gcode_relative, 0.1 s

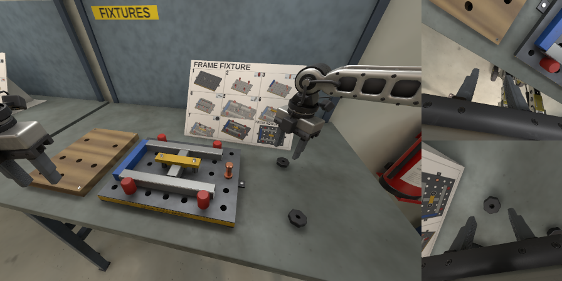R 477 -280 76, 0 0 -100, -91 -40 0, 58. L 375 322 132, 0 0 -100, 2 -100 0, 46. Base. Head -6 37. Camera 126 -9 393, 79 -8 -61, -10 -100 0

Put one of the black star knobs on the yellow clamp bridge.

T1 G91 G1 X0.4 Y-0.5 Z-2.6
